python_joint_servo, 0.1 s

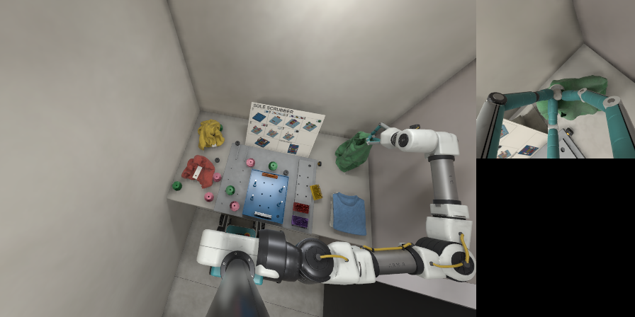R joints 78 84 -66 88 -101 67 -5, 610 -562 1118, 56 -10 -82, -82 -20 -54, 8, tips 0 -10 199, 8 11 200, -7 -1 199. Torso joints 415. Base. Camera 43 -3 1917, 40 7 -92, 16 -99 -1
arm.servo_j([1.357, 1.462, -1.144, 1.534, -1.755, 1.176, -0.094])
arm.gripper.move(0.008)
arm.move_thumb(0.000, -0.010, 0.199)
arm.move_index(0.008, 0.011, 0.200)
arm.move_middle(-0.007, -0.001, 0.199)
torso.move(0.415)
base.move(0.000, 0.000, 0.000)

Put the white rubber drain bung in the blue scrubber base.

arm.gripper.move(0.000)
arm.move_thumb(0.000, -0.004, 0.198)
arm.move_index(0.002, 0.001, 0.197)
arm.move_middle(-0.002, 0.001, 0.198)
